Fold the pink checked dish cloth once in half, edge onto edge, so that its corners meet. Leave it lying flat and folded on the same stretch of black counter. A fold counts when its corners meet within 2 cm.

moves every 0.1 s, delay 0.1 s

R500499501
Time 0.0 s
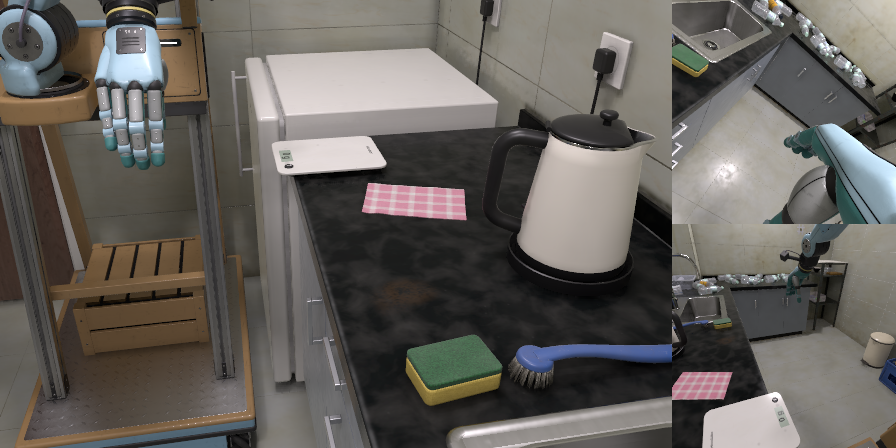C529 R442571434500600500519500402096t515488623i521606624m504606625r487607622l472604602e407467535

R506500506500497500500t500503501i500497501m500496500r500496500l500497501
R515502515500493500500t500507501i500493501m500493500r500493500l500495503
R528504527501488501500t500510501i500490501m500490500r500490500l500493504
R538507537501483501500t500511500i500489500m500489500r500490500l500494503
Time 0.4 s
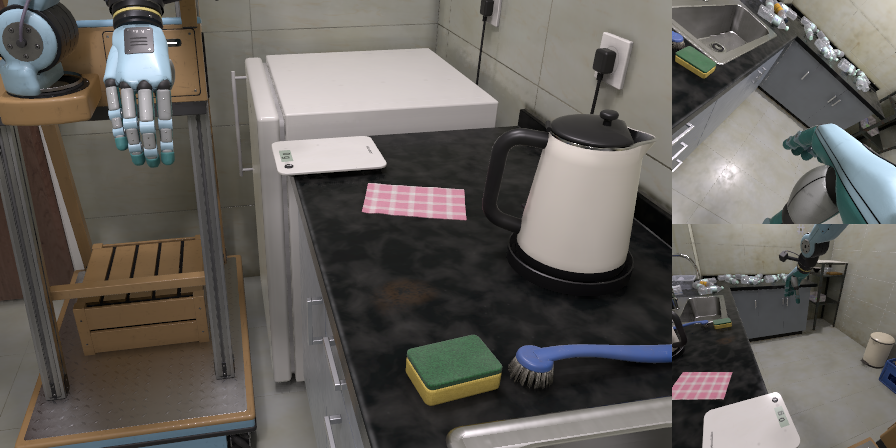C529 R445572436500600500523500403093t515493624i521600626m504601625r488601622l472601604e406467536

R545509543501480501500t500511500i500490500m500489500r500489500l501494503
R547511545501479501500t500511500i500490500m500489500r500489500l501494503
R548513545501478501500t500511500i500490500m500489500r500489500l500492503
R548514545501478501500t500511500i500489500m500489500r500489500l500491502
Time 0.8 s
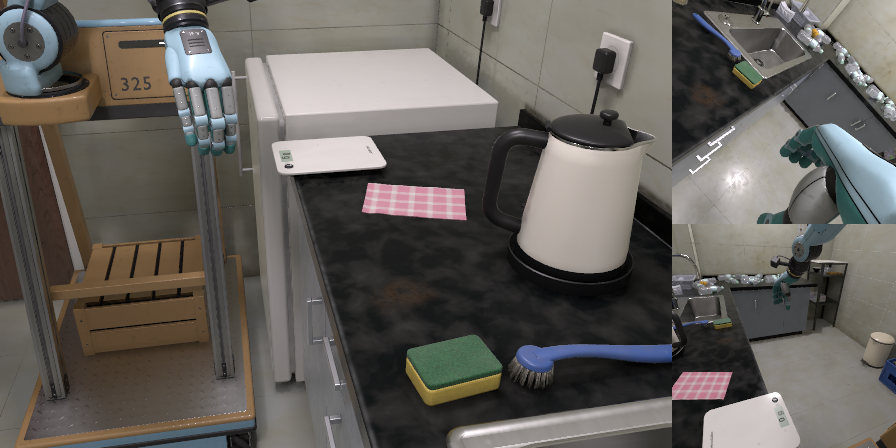C529 R460576450498600501545502411066t515506624i521587626m504588625r488588622l473593608e405466538

R547515544501478500500t500502500i500499500m500499500r500495500l500492500
R547517545502478500500t500511499i500495499m500498499r500495500l500493499
R547519544502479500500t500499500i500498500m500498500r500499500l500503499
R547520544501479501500t500503500i500495500m500495500r500497500l499504499
